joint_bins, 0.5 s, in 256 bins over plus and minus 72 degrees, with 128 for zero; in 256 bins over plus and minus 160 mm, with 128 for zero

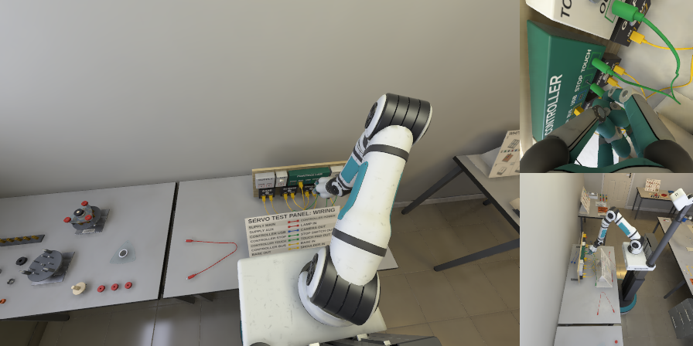R joints 32 52 119 -48 -24 -132, 532 -205 980, 51 4 -86, -74 52 -42, 18, tips 0 33 86, 5 -3 143, -6 -11 124, -6 3 144, 18 6 101. Torso joints 937. Base. Camera 16 174 1875, 59 -9 -80, -14 -99 0

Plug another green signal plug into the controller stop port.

128 128 127 127 129 130 45 128 128 128 128 128 128 128 128 128 128 128 128 128 128 128 128 128 128 128
